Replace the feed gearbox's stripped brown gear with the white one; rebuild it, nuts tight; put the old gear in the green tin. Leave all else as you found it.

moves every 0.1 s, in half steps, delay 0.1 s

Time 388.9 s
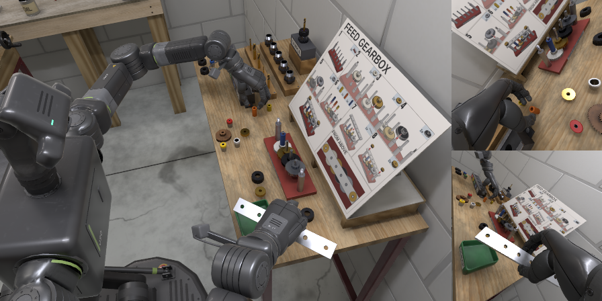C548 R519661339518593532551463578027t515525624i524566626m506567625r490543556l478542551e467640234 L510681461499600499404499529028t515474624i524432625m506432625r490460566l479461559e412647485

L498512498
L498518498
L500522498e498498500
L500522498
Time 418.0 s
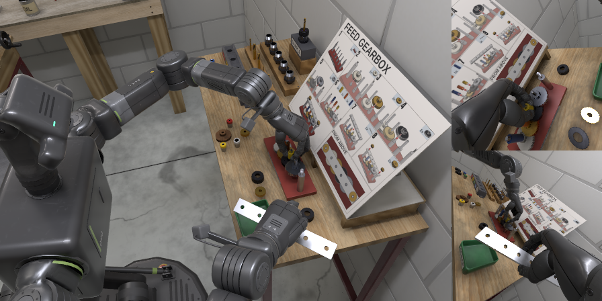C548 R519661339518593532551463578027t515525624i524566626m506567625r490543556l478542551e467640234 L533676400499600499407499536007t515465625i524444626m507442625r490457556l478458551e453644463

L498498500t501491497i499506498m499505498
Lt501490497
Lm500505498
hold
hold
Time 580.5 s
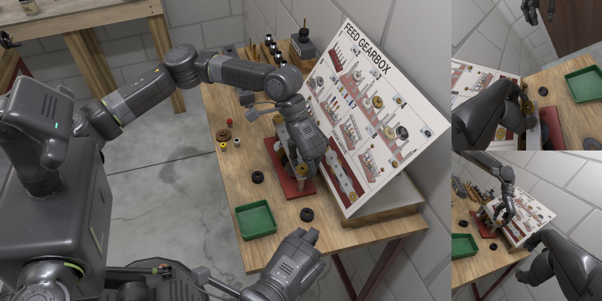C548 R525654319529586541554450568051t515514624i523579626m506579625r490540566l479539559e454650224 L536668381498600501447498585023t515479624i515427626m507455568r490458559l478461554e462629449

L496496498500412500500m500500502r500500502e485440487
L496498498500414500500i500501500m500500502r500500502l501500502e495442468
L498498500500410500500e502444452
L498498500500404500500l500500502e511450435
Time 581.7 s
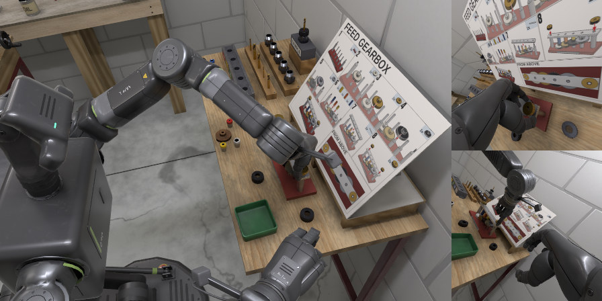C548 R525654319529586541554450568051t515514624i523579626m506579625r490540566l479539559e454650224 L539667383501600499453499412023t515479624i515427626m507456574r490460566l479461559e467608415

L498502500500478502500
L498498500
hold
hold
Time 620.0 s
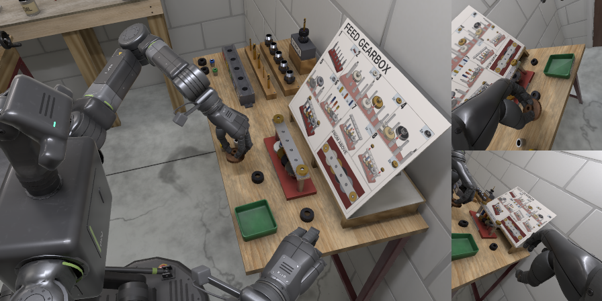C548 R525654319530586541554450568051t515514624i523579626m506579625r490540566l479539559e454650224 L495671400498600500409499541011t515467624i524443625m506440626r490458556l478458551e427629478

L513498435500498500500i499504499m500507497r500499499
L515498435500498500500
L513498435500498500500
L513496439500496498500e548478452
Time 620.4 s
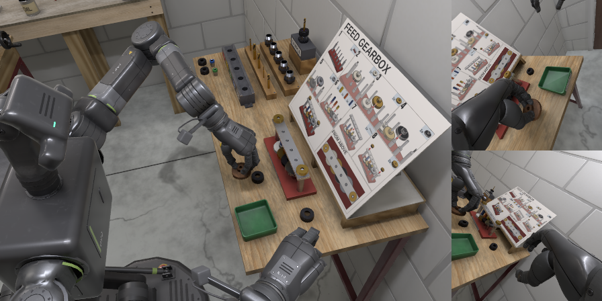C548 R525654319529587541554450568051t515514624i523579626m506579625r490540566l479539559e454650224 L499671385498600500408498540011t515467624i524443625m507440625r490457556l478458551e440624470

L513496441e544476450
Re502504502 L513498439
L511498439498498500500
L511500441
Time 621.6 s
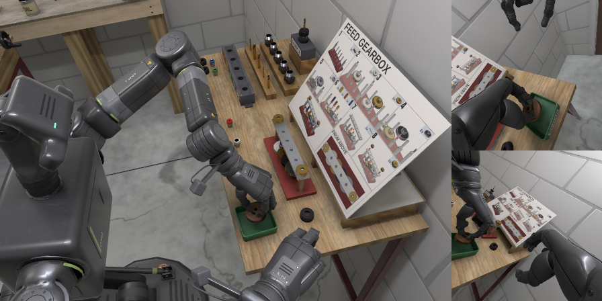C548 R525654319529586541554450568051t515514624i523579626m506579625r490540566l479539559e454651224 L506677359499600500407499537011t515467624i524443625m507440625r490457556l478458551e461620446

hold
L498500502
hold
L498498502
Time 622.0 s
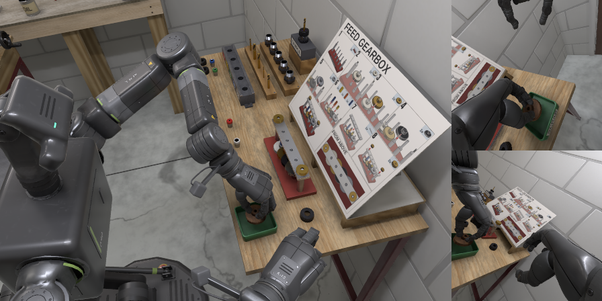C548 R525654319529586541554450568051t515514624i523579626m506579625r490540566l479539559e454650224 L506679358499600500407499538011t516468625i524443625m507440625r490457556l478458551e461621446

hold
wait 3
L498498504
hold
L496498502
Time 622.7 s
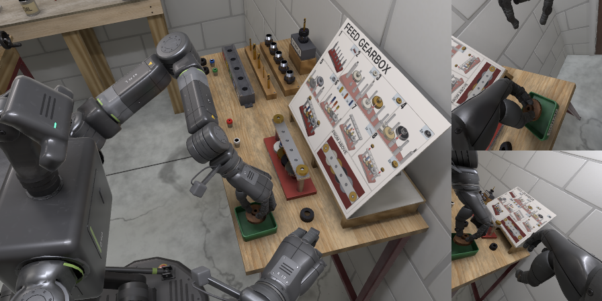C548 R525654319529586541554450568051t515514624i523579626m506579625r490540566l479539559e454650224 L506678359499600500407499537011t516468625i524443625m507440625r490457556l478458551e461621447

hold
hold
L498498502
L498502502
L496506502
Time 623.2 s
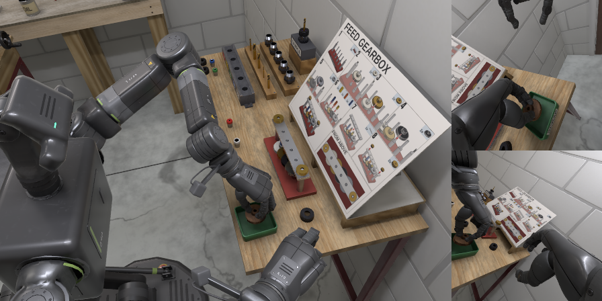C548 R525654319529586541554450568051t515514624i523579626m506579625r490540566l479539559e454650224 L506679359499600500407499538011t516468625i524443625m507440625r490457556l478458551e461621447

L496510500
L496510500
L496510500
L496508500
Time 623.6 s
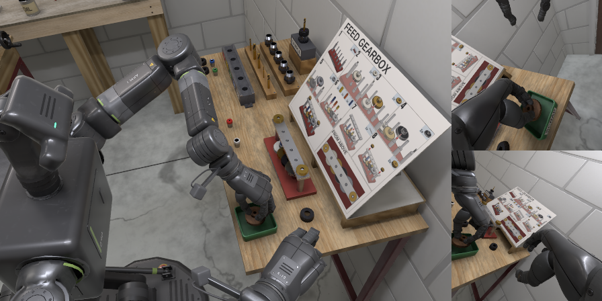C548 R525654319529586541554450568051t515514624i523579626m506579625r490540566l479539559e454650224 L506681359499600500407499537011t516468625i524443625m507440625r490457556l478458551e462622447

L498508502
L498508502
L498508502
L498508502
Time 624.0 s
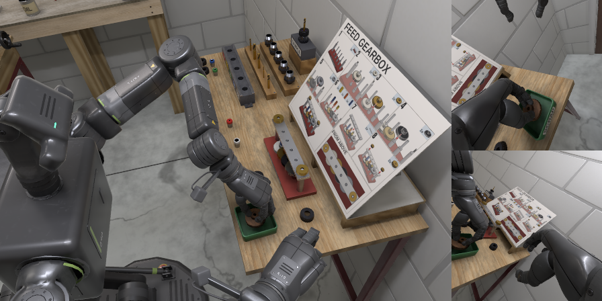C548 R525654319529586541554450568051t515514624i523579626m506579625r490540566l479539559e454650224 L506683359499600500407499538011t516468625i524443625m507440625r490457556l478458551e462624447

L498508502
L496510500
L496510500
L498508500
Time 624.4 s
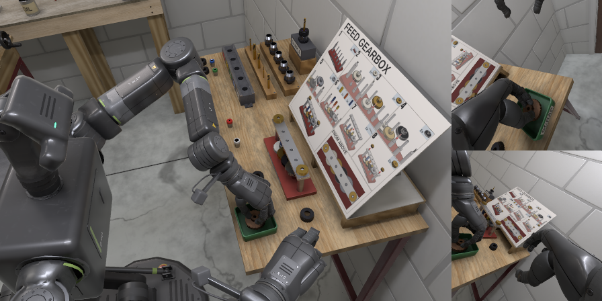C548 R525654319529586541554450568051t515514624i523579626m506579625r490540566l479539559e454650224 L505686358499600499407499537011t516468625i524443625m507440625r490457556l478458551e463625447

L500506502
L498504504
L498502504
L498502502
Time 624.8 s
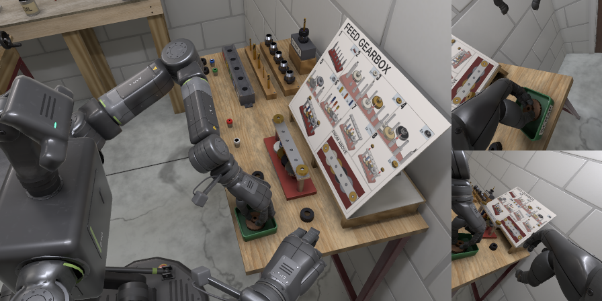C548 R525654319529586541554450568051t515514624i523579626m506579625r490540566l479539559e454650224 L506687359499600500407499538011t516468625i524443625m507440625r490457556l478458551e463626447

L498502502
L498502502
L498498502
Lm499508496
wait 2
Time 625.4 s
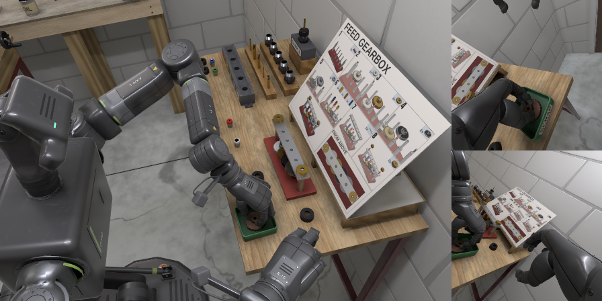C548 R525654319529586541554450568051t515514624i523579626m506579625r490540566l479539559e454650224 L506688359499600500407499538011t516468625i524443625m507440625r490457556l478458551e463627447

hold
hold
Lt500492498i499502499m500505498
Lt500498500i500501500m500501500
L498496502t500501500i500499500m500499500
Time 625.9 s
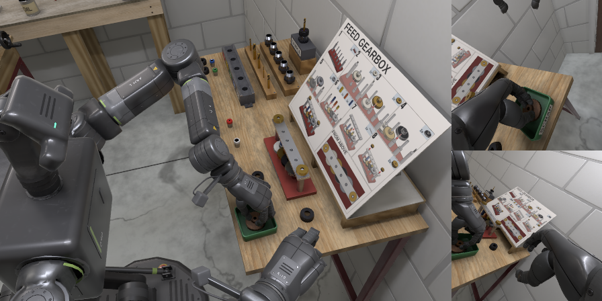C548 R525654319529586541554450568051t515514624i523579626m506579625r490540566l479539559e454650224 L506688359499600500407499538011t516468625i524442625m507440625r490457556l478458551e463627447

Lt500501500i500499500m500499500
Lt500502500i500498500m500498500
Lt500502500i500497500m500498500
Lt500505500i500492500m500494500r500501502l500501502
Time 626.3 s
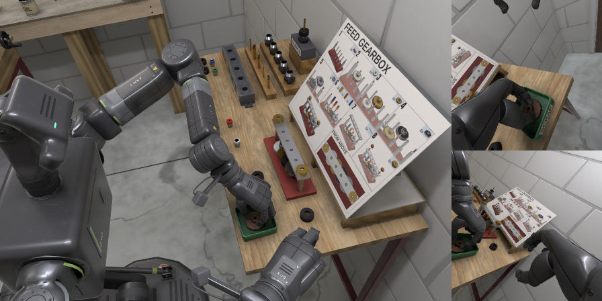C548 R525654319529586541554450568051t515514624i523579626m506579625r490540566l479539559e454650224 L506687359499600500407499537016t516470625i524441625m507438625r490457556l478458551e463627447

Lt500508500i500489500m500491500r500501504
Lt500506499r500503504l500502505
Lr500501506l500501503
Lr500500504
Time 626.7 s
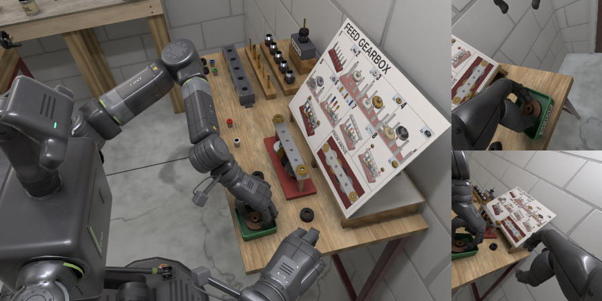C548 R525654319529586541554450568051t515514624i523579626m506579625r490540566l479539559e454650224 L506687359499600500407499538033t516477625i524430625m507429625r490460560l478460555e463627447

Lt499500500r500500504l501500502
Lr500500502
Lr500500502
L498494500l500500502
L498488500r500500501
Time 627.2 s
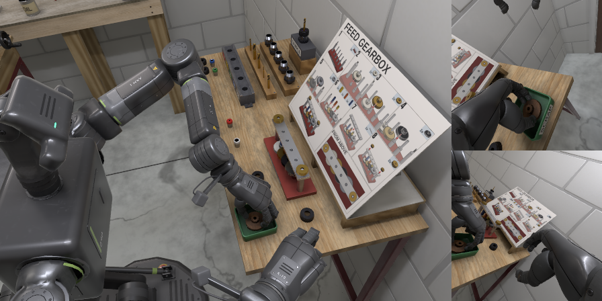C548 R525654319529586541554450568051t515514624i523579626m506579625r490540566l479539559e454650224 L506687359499600500407499537034t515478624i524429625m507429625r490460565l479461557e463627447

L498482502
L498482502
L498482502
L498480500
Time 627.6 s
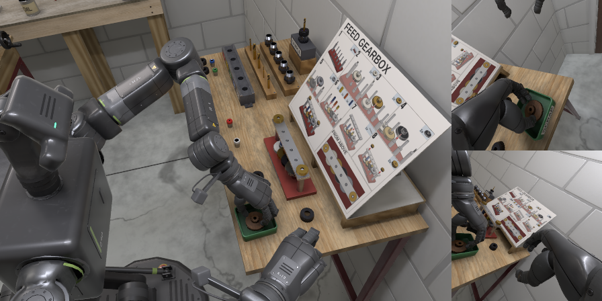C548 R525654319529586541554450568051t515514624i523579626m506579625r490540566l479539559e454650224 L506685359499600499407499537034t515478624i524429625m507429625r490460566l478461559e463625447

L498472500
L496462500
L496452502
L498442502
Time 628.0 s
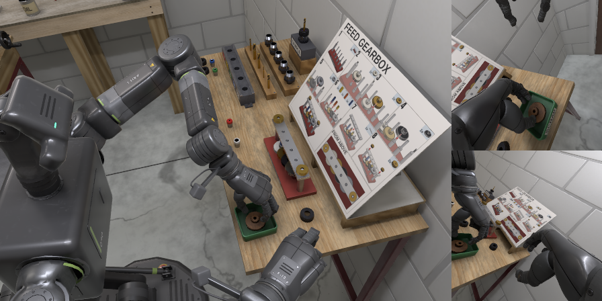C548 R525654319529586541554450568051t515514624i523579626m506579625r490540566l479539559e454650224 L506679358499600499407499537034t515478624i524429625m507429625r490460566l478461559e462623447

L498436504e486466499
L495430516
L490432531
L488452551498500496500
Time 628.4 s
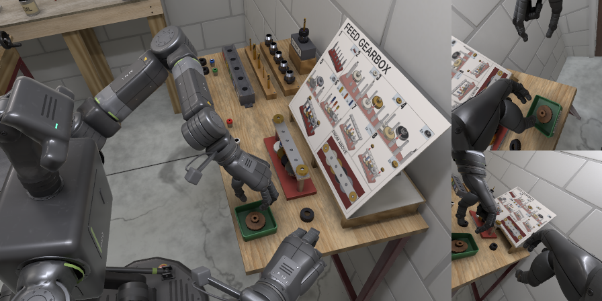C548 R525654319529586541554450568051t515514624i523579626m506579625r490540566l479539559e454651224 L505666360499600500407499537034t515478624i524429625m507429625r490460566l478461559e458616448

L485476569497498492500
L484490580497498490500e447514570
L484492580495500488500e439518571
L482494578495500488500
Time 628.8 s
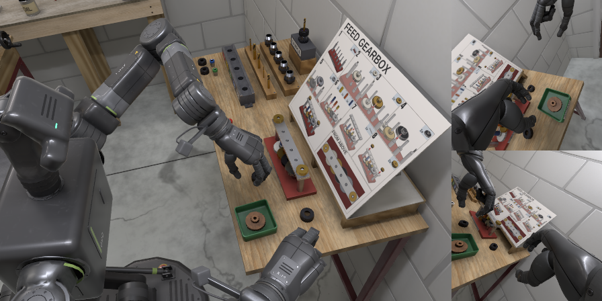C548 R525654319529586541554450568051t515514624i523579626m506579625r490540566l479539559e454650224 L503660373504600498407505537034t515478624i524429625m507429625r490460566l478461559e449617460

L482496578495500488500
L484494580495498488500
L482496580495498488500
L482496578495500488500
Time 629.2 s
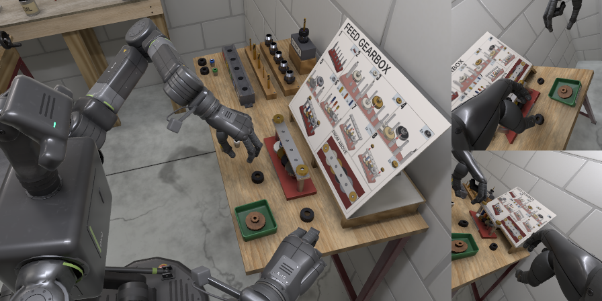C548 R525654319529586541554450568051t515514624i523579626m506579625r490540566l479539559e454650224 L500659387512599495408513536034t515478624i524429625m507429625r490460566l478461559e434624474

L482496580495500488500
L482496580495498488500
L482496578495498488500
L484496578495500488500
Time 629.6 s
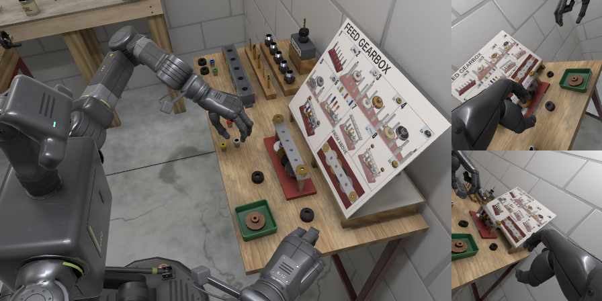C548 R525654319529586541554450568051t515514624i523579626m506579625r490540566l479539559e454650224 L495658406522597491409524534034t515478624i524429625m507429625r490460566l478461559e415633483

L484496578495500488500
L484496580495498488500
L484496578495498488500
L486496571497498488500
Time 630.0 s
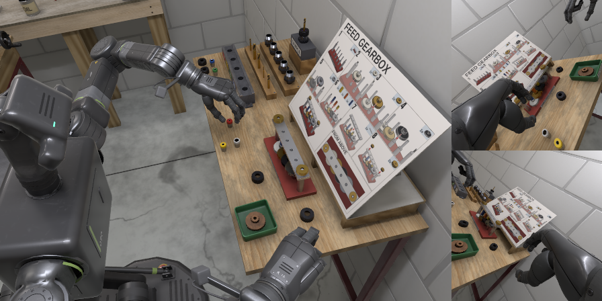C548 R525654319529586541554450568051t515514624i523579626m506579625r490540566l479539559e454650224 L492657423531594488412533533034t515478624i524429625m507429625r490460566l478461559e396642487

L485496563497500490500
L486498553497500492500
L490498545497500492500e461522495
L493496537498500494500
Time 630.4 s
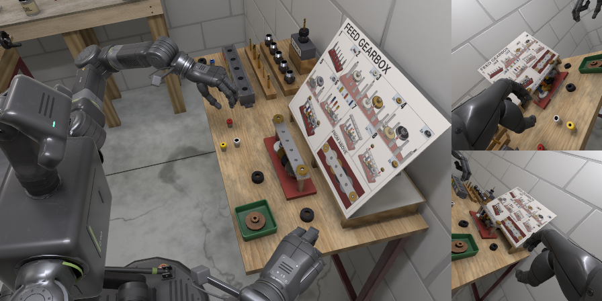C548 R525654319529586541554450568051t515514624i523579626m506579625r490540566l479539559e454650224 L489657437538591486414541531034t515478624i524429625m507429625r490460566l478461559e382647486

L496496528498500496500
L498494520
L497498510
L496498504500498500500
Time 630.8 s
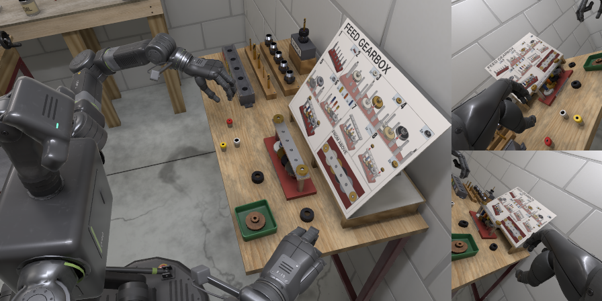C548 R525654319530586541554450568051t515514624i523579626m506579625r490540566l479539559e454651224 L488656443541590484416544531034t515478624i524429625m507429625r490460566l478461559e378650485

hold
hold
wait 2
L500498498
L502500496
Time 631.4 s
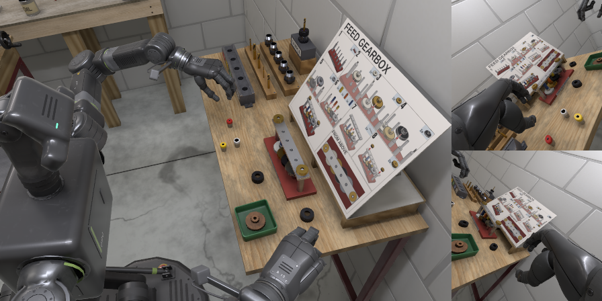C548 R525654319530586541554450568051t515514624i523579626m506579625r490540566l479539559e454651224 L487656444541590485416544530034t515478624i524429625m507429625r490460566l478461559e377650484

hold
hold
hold
hold
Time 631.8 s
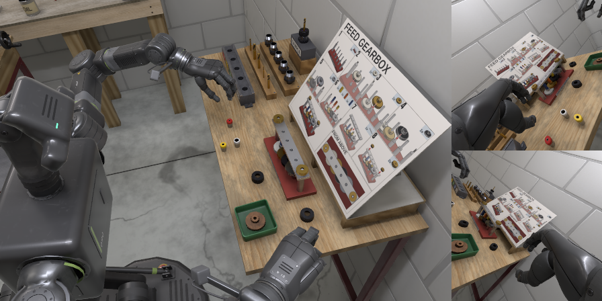C548 R525654319530586541554450568051t515514624i523579626m506579625r490540566l479539559e454651224 L488656443541590485416544530034t515478624i524429625m507429625r490460566l478461559e377650485

hold
hold
hold
hold
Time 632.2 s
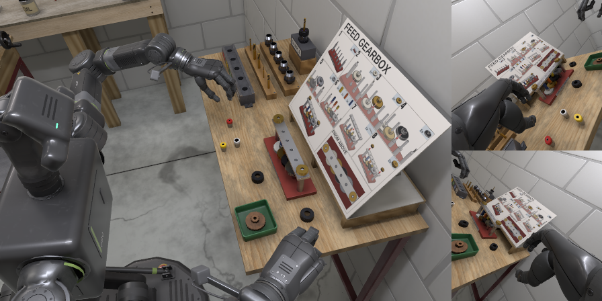C548 R525654319530586541554450568051t515514624i523579626m506579625r490540566l479539559e454651224 L488656443541590485416544530034t515478624i524429625m507429625r490460566l478461559e377650485

hold
hold
hold
hold
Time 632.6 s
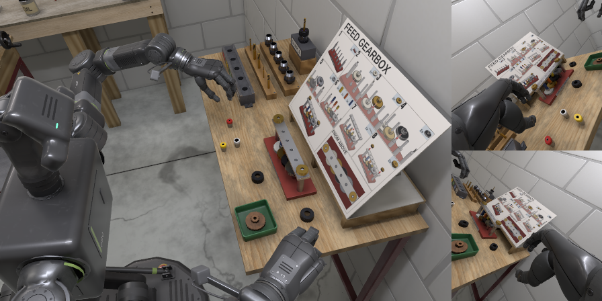C548 R525654319530586541554450568051t515514624i523579626m506579625r490540566l479539559e454651224 L488656443541590485416544530034t515478624i524429625m507429625r490460566l478461559e377650485

done
